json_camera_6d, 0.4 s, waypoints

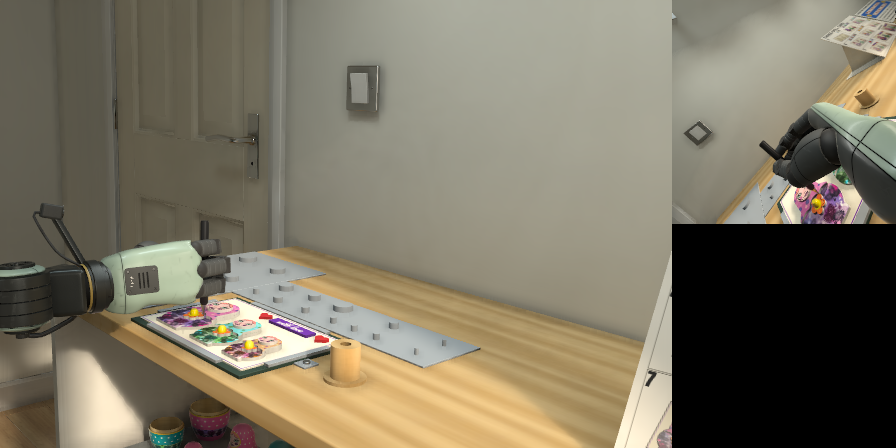R -188 41 1046, 28 -8 96, 96 -6 -29, 5, tips 20 43 148, 27 68 149, 5 66 149, -17 64 145. Camera 1140, 3 -98 -18
{"arm": {"position": [-0.188, 0.041, 1.046], "rotation": [-0.075, -0.995, -0.061, 0.957, -0.055, -0.286], "gripper": 0.005, "thumb": [0.020, 0.043, 0.148], "index": [0.027, 0.068, 0.149], "middle": [0.005, 0.066, 0.149], "ring": [-0.017, 0.064, 0.145]}}

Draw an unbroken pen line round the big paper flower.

{"arm": {"position": [-0.189, 0.040, 1.048], "rotation": [-0.075, -0.995, -0.061, 0.957, -0.055, -0.286], "gripper": 0.000, "thumb": [0.021, 0.069, 0.138], "index": [0.026, 0.051, 0.142], "middle": [0.006, 0.057, 0.145], "ring": [-0.017, 0.063, 0.145]}}
